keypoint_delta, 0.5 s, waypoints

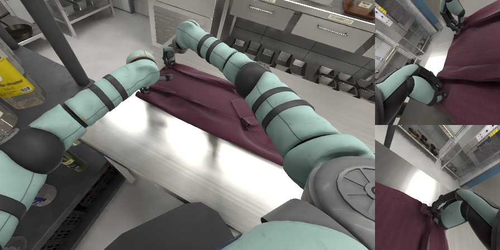R -43 445 610, 0 100 0, -62 0 78, 0, tips 14 40 100, 23 46 103, 3 48 102. L -130 447 436, 0 100 0, 47 0 -88, 7, tips 13 -31 103, 17 -50 104, 3 -51 104. Base. Head -24 46. Camera 461, 7 84 54, 100 -9 0

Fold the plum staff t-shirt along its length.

R501503498500501499500501499t502521488i494482492m501492498 L500502499498500505505501494t504470484i499519491m501510496 B500500501 E501500
